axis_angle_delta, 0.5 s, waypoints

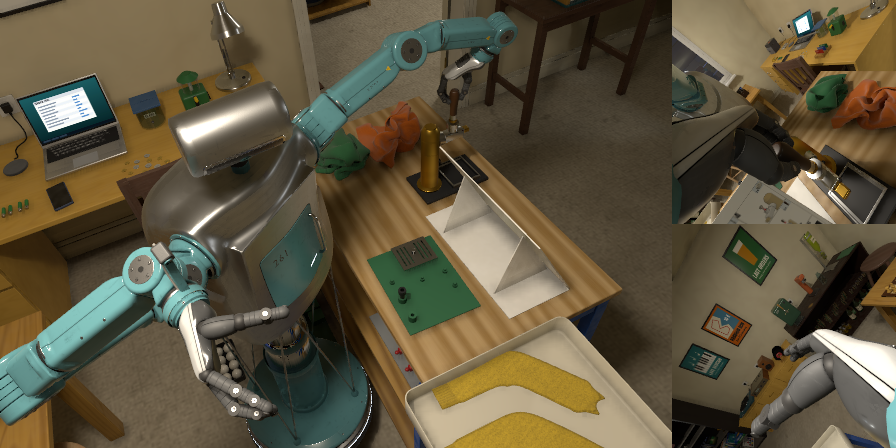R 408 -358 641, 93 37 0, 35 -89 -29, 96, tips 15 -12 123, 21 106 124, 4 106 125. L 243 674 322, 0 0 -100, 79 61 0, 22, tips 15 -28 124, 24 -65 125, 6 -66 126. Base. Camera 695 -556 1223, -42 54 -73, 85 51 -11

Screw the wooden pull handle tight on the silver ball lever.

right position: 0.0 0.0 0.0
left position: 0.1 0.0 0.0; rotation: 0.00 -0.01 -1.00 40.0; gripper: 0.4; thumb: 0.1 -1.8 -0.6; index: -0.2 0.8 -0.3; middle: -0.1 0.9 -0.5
base: 0.0 0.0 0.0
